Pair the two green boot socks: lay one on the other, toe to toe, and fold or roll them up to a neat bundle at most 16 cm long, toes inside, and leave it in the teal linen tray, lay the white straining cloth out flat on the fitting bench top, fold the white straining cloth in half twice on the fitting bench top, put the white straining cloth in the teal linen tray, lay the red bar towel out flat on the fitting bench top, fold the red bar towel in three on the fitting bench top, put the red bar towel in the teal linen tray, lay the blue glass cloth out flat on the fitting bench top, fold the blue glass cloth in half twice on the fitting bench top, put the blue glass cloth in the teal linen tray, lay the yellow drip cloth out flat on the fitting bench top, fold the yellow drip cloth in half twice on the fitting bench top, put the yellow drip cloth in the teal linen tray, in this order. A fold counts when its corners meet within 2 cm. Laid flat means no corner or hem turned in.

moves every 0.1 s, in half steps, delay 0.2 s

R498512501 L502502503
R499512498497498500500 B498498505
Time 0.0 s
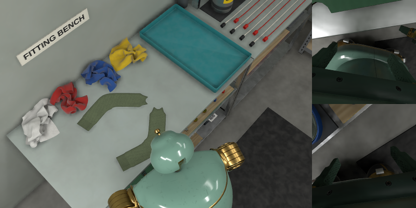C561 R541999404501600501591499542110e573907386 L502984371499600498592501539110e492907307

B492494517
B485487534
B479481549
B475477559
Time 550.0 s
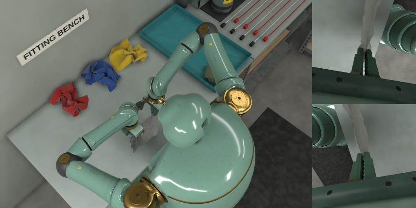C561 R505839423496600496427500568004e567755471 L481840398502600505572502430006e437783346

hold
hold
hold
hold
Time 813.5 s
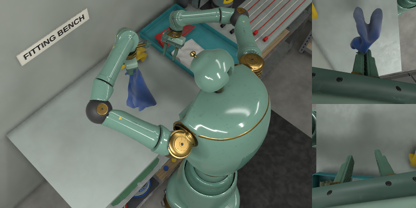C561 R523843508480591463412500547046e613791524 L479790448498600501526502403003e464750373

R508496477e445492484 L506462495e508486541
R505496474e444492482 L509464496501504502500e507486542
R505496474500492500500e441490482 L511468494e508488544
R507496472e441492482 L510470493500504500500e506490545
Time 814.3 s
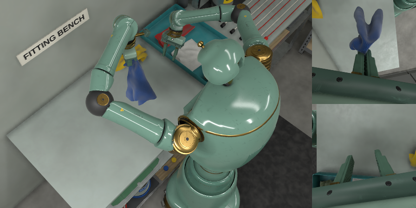C561 R523843508481591463412500547046e612781519 L478775449499600501526502403003e468733372

Re442504486 L514488492e506510548
Re442508486 L514492492e505512549
R505492464 L514494492
hold
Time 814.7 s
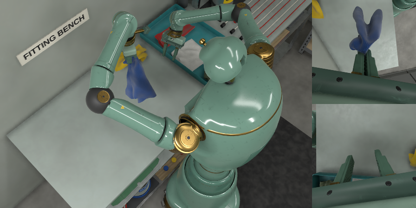C561 R523843508480591463412500547046e612779519 L478771449499600501526501403003e468729372

hold
R505492466
hold
hold
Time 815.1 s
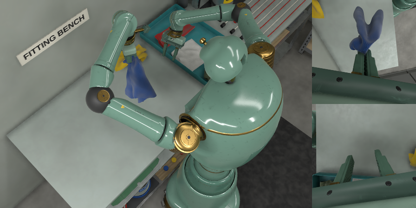C561 R523843508480591464412500548046e612778518 L478771449499600501526501403003e469728372

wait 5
L517504490498512501500
R507494462497488502503 L520506490498518501500
R508494464495488504500 L520506490498526501500
R508492464495490504497 L520506490500534503500
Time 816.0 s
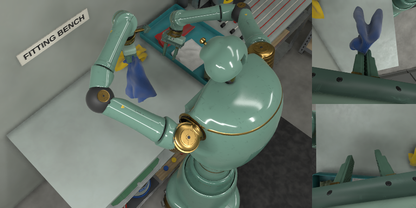C561 R523843508480591464412500548046e612778518 L478771449499600501524501403003e469728372

R507490462494492505500 L521508492500538503500
R507490462494490505500 L523510490500540500500
R508492464494490505500 L523510490500542500500
R508494461494490505500 L520510490500542503500
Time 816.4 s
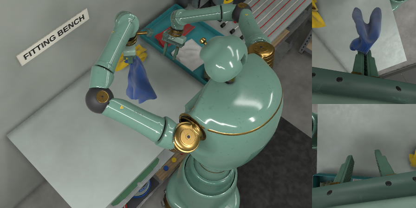C561 R523843508478589461412500548046e613779518 L480771449498600502505502400003e468730372

R510494460492490506500 L520508493500542503500
R510492460492490506497 L520508493500542500500
R508492461495490506507 L521508492500540500500
R506492461495492506500 L521508492501540502500
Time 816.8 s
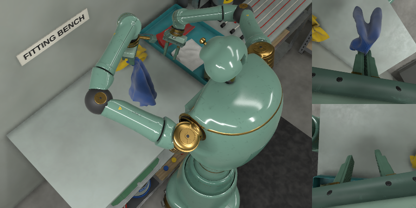C561 R524843508476587457412500548046e615780518 L482773448499600502477501403003e466734374

R506492461494492505500 L522508493501540502500
R507492462492490506500 L521508492501542502500
R508490461492490506500 L518506494501540502500
R508490461494490505500 L518506494500540500500
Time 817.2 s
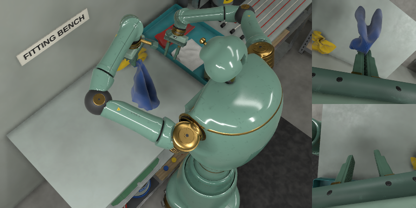C561 R525843508473584454413499549043e617781518 L484775448500600502451502413003e465737375

R507490460494490505500 L518506494500540500500e503534540
R507492460492490506503 L518508494501540502500
R507492460493490508500 L518506494501540502500
R507492460494490505500 L519504496501540502500e504534539
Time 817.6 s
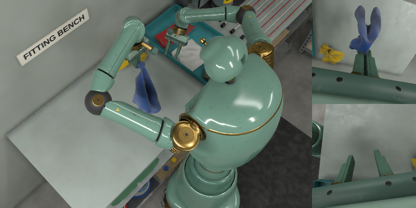C561 R526842508470581450413499550043e618782518 L486776447500600502429502430003e465740376

R507490460494490505497 L518504497501540502500e505524534
R507490460493490508500 L516504495501540502500
R506490458493490508500 L516504495502540499500
R506492458492490506500 L516506495502540499500e505532536
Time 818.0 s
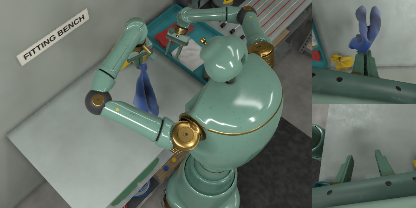C561 R526842508468578447414499551043e620783517 L488778447500600502412501452003e465742377

R506490461492490506500 L515504496500538500500
R506488461492490506500 L515502496501538502500
R506488458493490508503 L516502495503540500500e504530532
R506490455493490508497 L515506494503540500500
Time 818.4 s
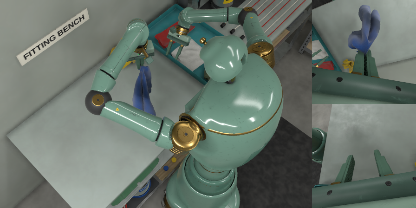C561 R527842508465575443414499551043e621784517 L490779447502600502402502478003e464743378

R508490457492490506497 L514506495500538500500
R507486460492490506500 L513506498500538500500e504532535
R507488460493490508497 L514506499500538500500
R506488455492488509500 L513504498503538500500e505534534
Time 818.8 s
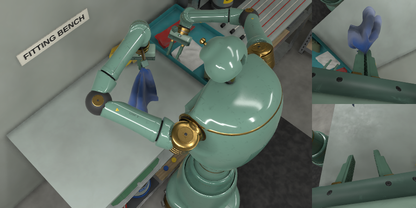C561 R527842507463571440414499552043e623786517 L492781446502600502400502507003e464745379

R506490458492490506500 L516506498503540500500
R504488459493490508500 L514502499502538499500e506526531
R506488458493490508500 L514502499500534500500
R506486458493490508500 L512502499501530502500
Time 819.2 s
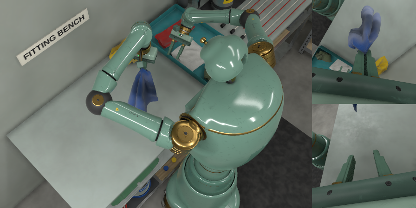C561 R528841507461567437414499552040e623786516 L493782447502600502406502534003e464746380

L512502499503526500500
R503490458495488504500 L510500497502518499500e505526526
R503490458 L508498497500510500500
R503488458498490504500
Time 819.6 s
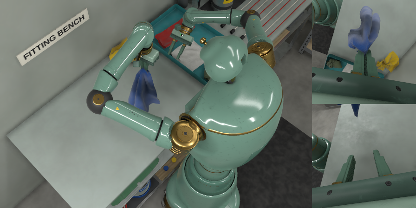C561 R529841507459563434415498552040e625788516 L495783447503600501416502554003e464747381

hold
hold
hold
hold
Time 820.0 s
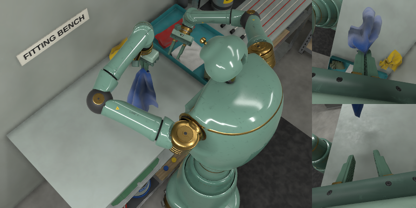C561 R529841507459562434415499552040e624788516 L495783447503600500418502557003e465746381

R503490458 L508498497
R502490459 L509500498
hold
hold
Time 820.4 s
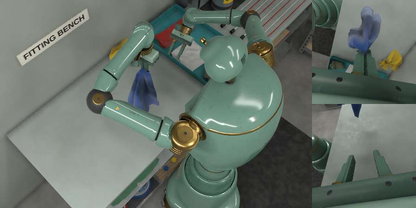C561 R529841507459562434415499552040e624788516 L495783447503600500418502557003e465746381

hold
hold
hold
R503490458
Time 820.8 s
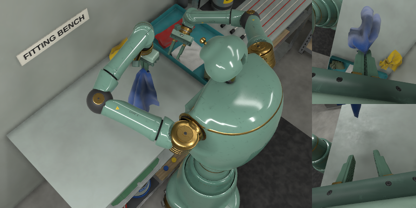C561 R529841507459562434415499552040e624788516 L495784447503600500418502557003e465747381

hold
hold
R501488454 L505496496503496500500
R497488450496490505500 L505496496503490500500
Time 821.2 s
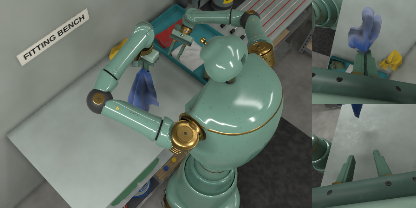C561 R529841507459562434415499552040e624788516 L495784447503600500418502557003e465747381

R493490445496492505500 L504496495500484500500
R491492442496492505500 L502498496500478500500
R491492439495492506500 L502498496501474502500
R490492437495494506504 L504498495501472502500
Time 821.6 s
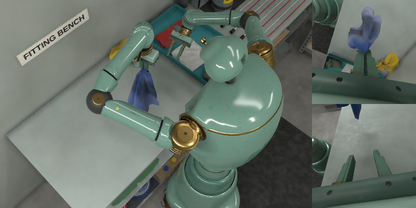C561 R527841505458561433415499553040e624789516 L495784447503600500413502549003e465746380

R490492437495494506500 L504496495502470499500
R489492438495496506497 L504496495502470499500
R490490440495496506500 L501500494500468500500
R491490442496496505500 L501500494501470502500
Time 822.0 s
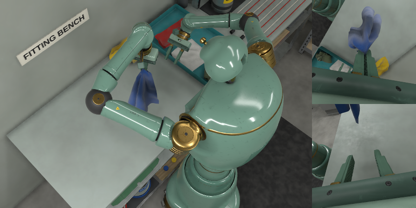C561 R524842499455558432416499555044e624791515 L494783446502600501404502528003e465743379

R494490442496496505500e438516494 L502498496501470502500
R492492443495496506500 L502498496501470502500
R491492444495496506500 L504498495502470499500
R491496444496498505505 L502498493502470499500
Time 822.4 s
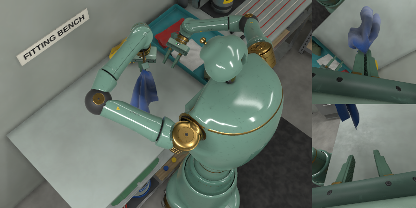C561 R521842494452555432418498557041e623792514 L493784446501600501400501504003e465741377

R490494447496498505500 L504498495500470500500
R490494447496498505500 L504498495500470500500
R491494449496498505500 L505498496501470502500
R491494449494498505500 L504498495501470502500
